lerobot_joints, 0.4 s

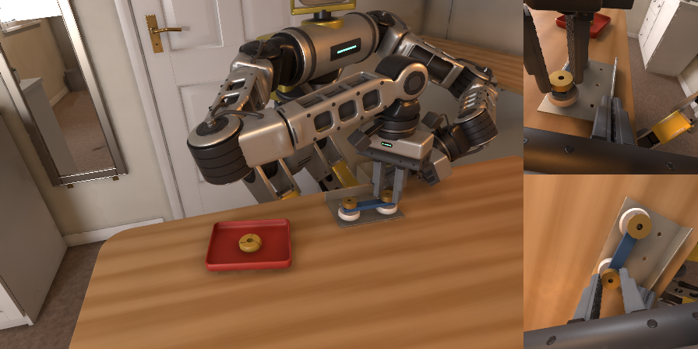R joints 73 56 -66 124 -93 103 151, 362 -212 825, 0 1 -100, -100 -7 0, 25. L joints 64 11 -80 87 120 -57 113, 316 -165 802, -50 -74 -45, -83 56 0, 3. Torso joints 262. Base. Camera 612 -709 1189, -67 55 -51, 67 73 -9
{"right_j1.pos": 72.8, "right_j2.pos": 56.3, "right_j3.pos": -66.3, "right_j4.pos": 123.7, "right_j5.pos": -92.8, "right_j6.pos": 102.6, "right_j7.pos": 150.9, "right_grip.pos": 22, "left_j1.pos": 64.2, "left_j2.pos": 11.0, "left_j3.pos": -79.9, "left_j4.pos": 86.9, "left_j5.pos": 119.8, "left_j6.pos": -57.3, "left_j7.pos": 113.0, "left_grip.pos": 2, "t1.pos": 261.9, "forward.pos": 0.0, "left.pos": 0.0, "turn_left.pos": 0.0}

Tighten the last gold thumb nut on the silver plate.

{"right_j1.pos": 72.8, "right_j2.pos": 55.8, "right_j3.pos": -66.3, "right_j4.pos": 123.4, "right_j5.pos": -92.8, "right_j6.pos": 103.1, "right_j7.pos": 155.8, "right_grip.pos": 0, "left_j1.pos": 64.2, "left_j2.pos": 11.0, "left_j3.pos": -80.0, "left_j4.pos": 86.9, "left_j5.pos": 119.8, "left_j6.pos": -57.2, "left_j7.pos": 112.9, "left_grip.pos": 0, "t1.pos": 261.9, "forward.pos": 0.0, "left.pos": 0.0, "turn_left.pos": 0.0}
